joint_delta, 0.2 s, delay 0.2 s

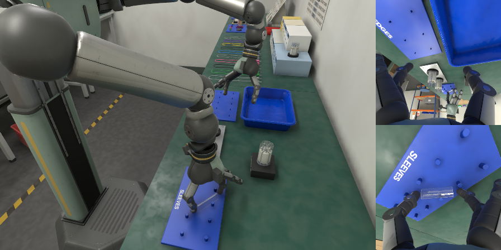R joints 99 32 -126 86 -58 4 95, 599 -251 26, 9 -5 -99, 64 77 2, 76, tips 0 -48 145, 23 103 129, 0 46 146, -23 103 129. L joints 95 25 -115 54 -70 39 -80, 643 202 106, -15 -34 -93, 92 -39 0, 105, tips 0 62 145, 23 -102 129, 0 -61 147, -23 -102 129. Torso joints 731. Base. Camera 664 -664 568, -21 79 -58, 97 24 -3

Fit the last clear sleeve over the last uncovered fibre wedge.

R497501499495503500496501t500500500i500500500m500500500r500500500 L500498499498500501499501t500500500i500500500m500499500r500500500 B500500500
